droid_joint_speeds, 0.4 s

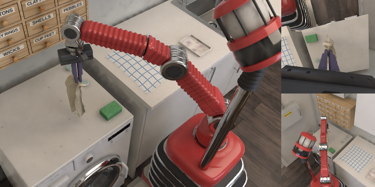R joints -42 37 42 0 101 63, 510 442 1149, -1 -1 -100, 36 93 -1, 6. Camera -255 931 2120, 42 -50 -76, -69 -72 10

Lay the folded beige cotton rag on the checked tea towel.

[0.31, -0.52, 0.80, -0.01, -0.29, -0.71, 0.96]
